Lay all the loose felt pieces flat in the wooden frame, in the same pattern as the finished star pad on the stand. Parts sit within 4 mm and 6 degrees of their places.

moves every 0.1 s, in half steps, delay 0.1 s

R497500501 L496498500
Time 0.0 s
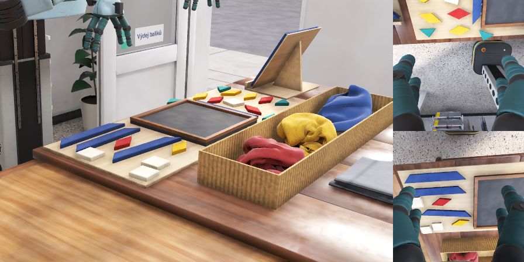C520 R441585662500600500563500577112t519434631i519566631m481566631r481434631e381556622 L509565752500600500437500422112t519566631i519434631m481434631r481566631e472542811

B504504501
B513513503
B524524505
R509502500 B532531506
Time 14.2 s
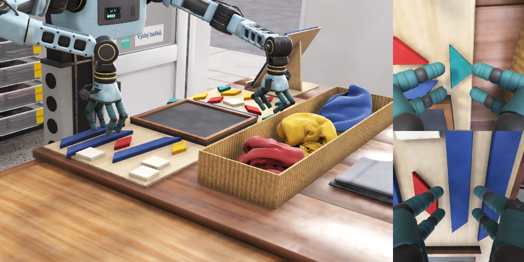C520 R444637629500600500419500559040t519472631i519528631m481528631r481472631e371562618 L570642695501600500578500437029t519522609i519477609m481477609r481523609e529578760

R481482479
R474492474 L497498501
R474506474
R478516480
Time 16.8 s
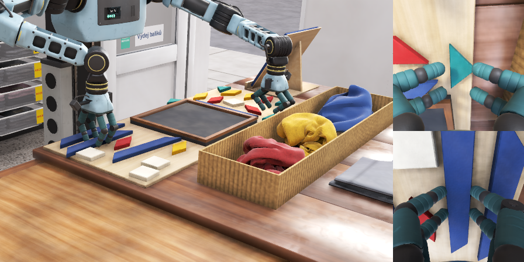C520 R439644623500600499419500559029t519478631i519523631m481523631r481477631e368561619 L570642695501600500578500437029t519522609i519477609m481477609r481523609e529578760

R499494502
R499486502t500510497
R499474502
R498462504500498500500
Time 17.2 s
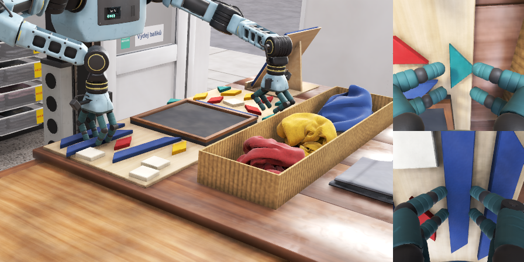C520 R439643623500600500419500559029t519478630i519523631m481523631r481478631e367561619 L570642695501600500578500437029t519522609i519477609m481477609r481523609e529578760

R502454510500490500500
R509452519500478500500
R522458536500456500500
R534466552500436500500
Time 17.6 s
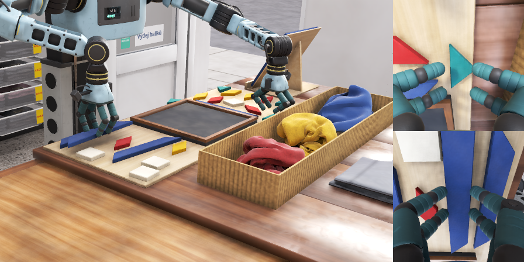C520 R439636624500600499416500555029t519478630i519523631m481523631r481478631e366559620 L570642695501600500578500437029t519522609i519477609m481477609r481523609e529578760

R545474572502412501500
R553480584502394501500
R558484593500384500500e587528477
R558488597500380500500e597528479
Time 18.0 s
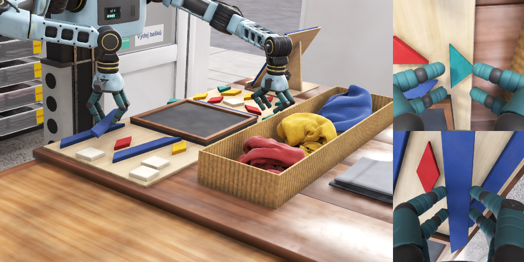C520 R446631634500600500401500511029t519478630i519523631m481523631r481478631e373562617 L570642695501600500578500437029t519522609i519477609m481477609r481523609e529578760

R558490597500380500500e603530484
R558492597500380500500
R560494598500380500500
R560498598501378498500 L499498502
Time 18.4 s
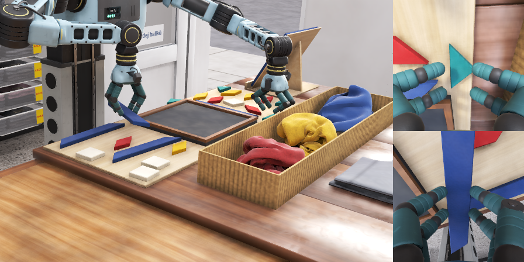C520 R457629651499600499418499442029t519478630i519523631m481523631r481478631e391568614 L570642695501600500578500437029t519522609i519477609m481477609r481523609e529578760

R558500597503378499500
R558502597503380499500
R559504596500380500500
R559506596501380498500
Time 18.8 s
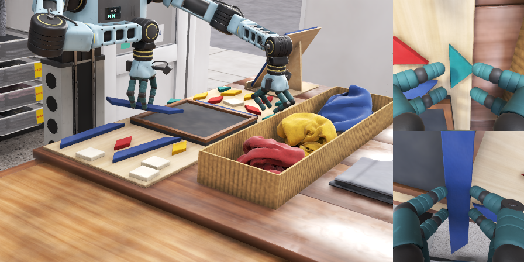C520 R467629667499600500478500403028t519478630i519522631m481523631r481478631e411572616 L570642695501600500578500437029t519522609i519477609m481477609r481523609e529578760

R557508595501382498500
R554512591503386499500
R548514580501398498500
R540516568501416498500
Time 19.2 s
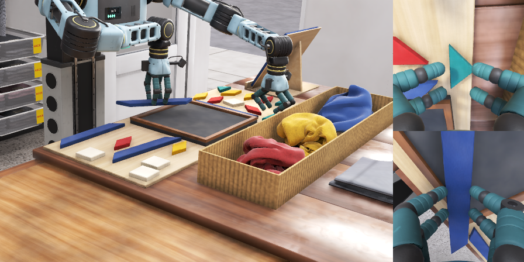C520 R477631684499600499547500412028t519478630i519522631m481523631r481478631e430573624 L570642695501600500578500437029t519522609i519477609m481477609r481523609e529578760

R527520547501440498500
R518520530503460499500
R508516517
R504508506501492498500
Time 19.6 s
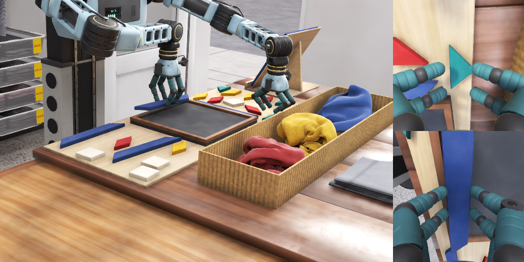C520 R483634693499600499579500438028t519478630i519522631m481522631r481478631e440574631 L570642696500600500578500437029t519522609i519477609m481477609r481523609e529578760

R499502502501498498500
hold
hold
Rt500509498i500483494m500483494
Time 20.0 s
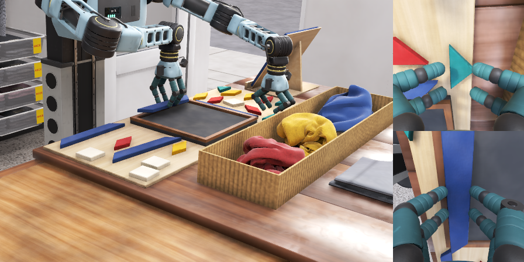C520 R484636694500600500581500441028t519478630i519522631m481522631r481478631e440574632 L570642695500600500578500437029t519522609i519477609m481477609r481523609e529578760

hold
hold
R496500498
hold
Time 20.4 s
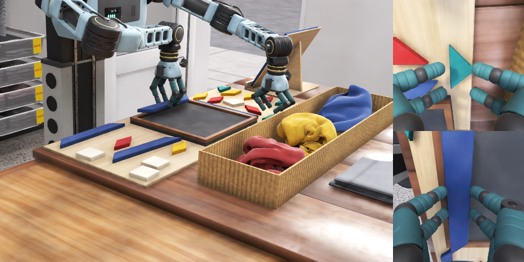C520 R484636694500600500581500441028t519478631i519522631m481522631r481478631e440574632 L570642695500600500578500437029t519522609i519477609m481477609r481523609e529578760

hold
hold
R501502498508500506500 L497508501
R503506497518502514500 L497518501
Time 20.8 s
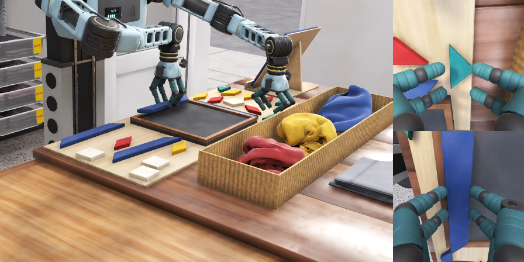C520 R484636694500600500581500441028t519478631i519522631m481522631r481478631e440574632 L570642695500600500578500437029t519522609i519477609m481477609r481523609e529578760

R503512497521502518500 L496524500
R502518496517500516500 L496524500
R499516497510500511500t500507498i500486495m500485495r500515495 L497520501
R498512499t500503499i500492497m500492497r500508497 L497514501
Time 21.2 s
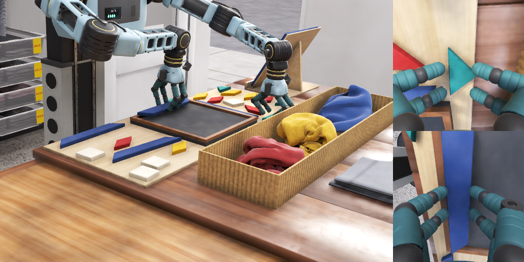C520 R484638693490599511580514442027t519478631i519522631m481522631r481478631e439576631 L570646695500600500578500437029t519522609i519477609m481477609r481523609e529579760

hold
hold
Ri500493498
Rm500492498r500509498
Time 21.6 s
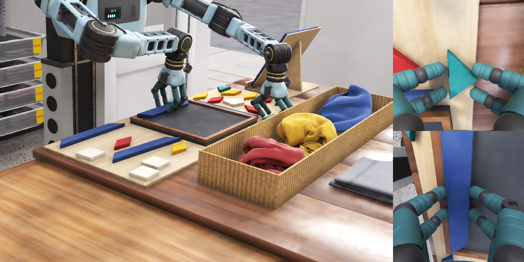C520 R484639693489599512580516442029t519477631i519522631m481522630r481477631e438577632 L570648695500600500578500437029t519522609i519477609m481477609r481523609e528580759

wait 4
L496498500
hold
hold
hold
Rt500502500i500496499m500496499r500505499 Lt500495500i500505500m500505500r500495500
Rt500501500i500501500m500501500r500500499 L498498499
Rt500498500i500502500m500502500r500498500 Lt500495500i500505500m500505500r500495500
Rt500496500i500504500m500504500r500496500 Lt500495500i500505500m500505500r500495500
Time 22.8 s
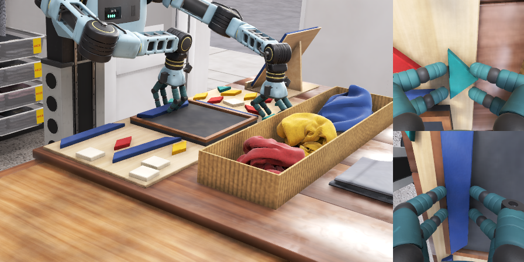C520 R484639693489599512580516442030t519477631i519522631m481523631r481476631e438577632 L569648695500600500578500437022t519519609i519480609m481480609r481520609e528580759

Lt500495500i500505500m500505500r500495500
Ri500503500 Lt500495500i500505500m500505500r500495500
Ri500502500m500502500 Lt500501500i500500501m500500501r500495500
Rt500499500i500502500 Lt500499499i500502499m500501499r500499499
